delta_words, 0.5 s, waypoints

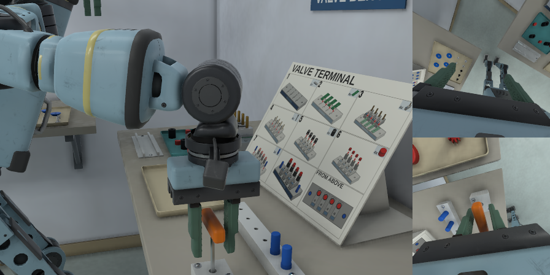R 7 295 504, 0 100 0, -97 0 -24, 34. L -385 -9 1492, 0 100 0, 50 0 -87, 110. Base. Camera 381, 0 28 96, 100 1 0

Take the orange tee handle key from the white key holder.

R down 1 away 1 tipaway 0 close 32 L right 0
